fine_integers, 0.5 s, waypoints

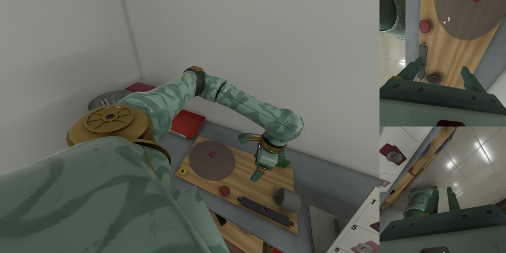R 498 -361 145, 0 0 -100, 10 -100 0, 22. L 445 198 154, -2 0 -100, 79 61 -1, 95. Base. Head 64 43. Camera 110 74 598, 32 66 -68, 90 -44 0
49816,-36140,14500,31343,1495,-37,2187,44486,19794,15380,-13795,-28067,95,9505,0,0,0,11190,7522

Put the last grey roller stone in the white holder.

49817,-36139,14493,31357,1496,-41,2187,52618,7133,10115,-13698,-28240,20,9504,-3,-5,-2,11188,7522
